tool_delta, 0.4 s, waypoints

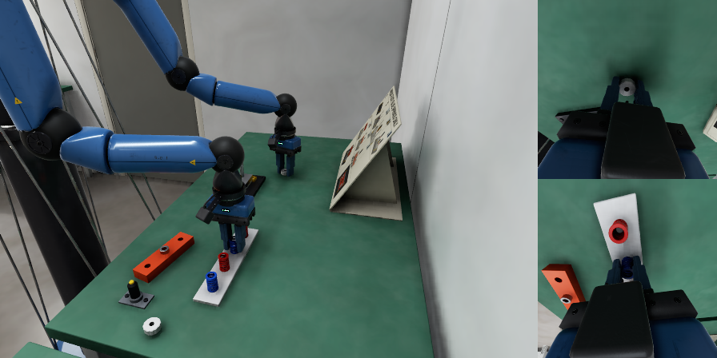R -94 483 608, 0 100 0, 96 0 -28, 22. L 42 495 1012, 0 100 0, 78 0 -62, 29. Base. Camera 512, -1 46 89, 100 3 0

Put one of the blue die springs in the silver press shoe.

R500500460500500500478 L504497465500499500471 B500500500
